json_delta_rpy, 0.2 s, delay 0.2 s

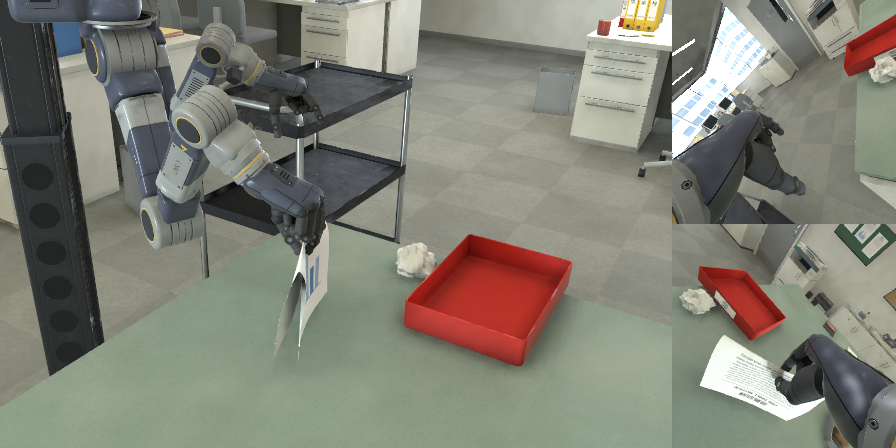R 335 -578 162, 10 -4 -99, 91 -41 11, 0, tips 16 40 122, 17 54 124, 7 45 63, -10 43 56, -22 42 51. L 417 -91 191, 29 5 -96, -95 14 -28, 56, tips 15 3 125, 15 -93 126, 6 -44 74, -10 -40 65, -21 -39 60. Camera 174 -1432 629, 21 87 -44, 97 -23 3

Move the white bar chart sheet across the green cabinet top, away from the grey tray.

{"right": {"position": {"x": 19.6, "y": 42.1, "z": 0.2}, "rotation": {"roll": -1.3, "pitch": -2.6, "yaw": 1.2}}, "left": {"position": {"x": -19.5, "y": 0.6, "z": -31.3}, "rotation": {"roll": 2.1, "pitch": -6.8, "yaw": -3.3}, "grip": 0.50, "thumb": {"thumb_x": 0.0, "thumb_y": -5.4, "thumb_z": -0.4}, "index": {"index_x": 0.0, "index_y": 3.0, "index_z": 0.1}}}
